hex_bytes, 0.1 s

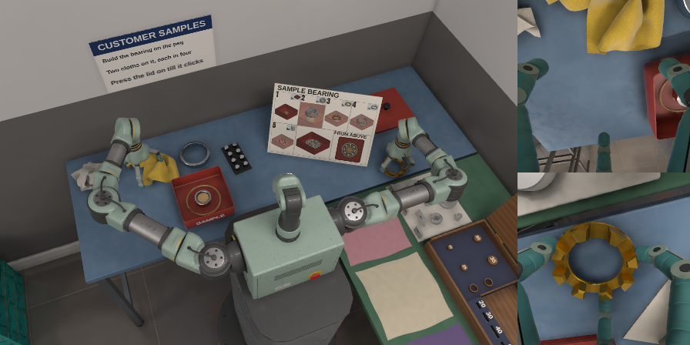R 559 1534 1020, 0 100 0, -92 0 39, 91, tips 0 -64 146, 38 24 146, -43 27 146. L -426 1410 914, 0 100 0, 81 0 58, 134, tips 0 75 146, 65 -37 147, -65 -37 147. Base. Camera 1560, 0 84 54, 100 -1 0

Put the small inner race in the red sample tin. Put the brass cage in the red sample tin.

8018007CE80080080077C80080080080D81080B8008008008008008008008008000F7800800800800800800800800800800800800
